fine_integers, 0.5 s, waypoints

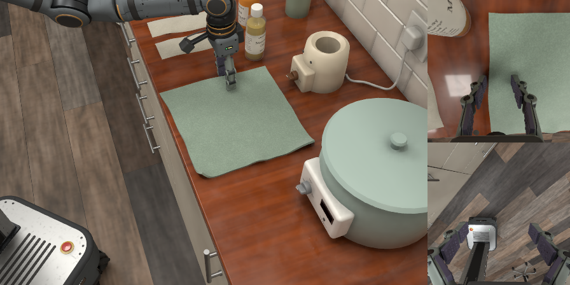R 640 -216 945, 0 0 -100, 0 -100 0, 106. L 578 491 900, 7 1 -100, 72 -69 4, 47. Camera 916 -246 1707, -28 53 -80, 90 43 -3
64024,-21607,94453,31409,-2,-33,10593,57766,49139,90045,28713,12249,1039,4746

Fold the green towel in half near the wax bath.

64051,-21585,94464,31411,-5,-18,10600,58005,48875,90113,28695,12228,1036,3504
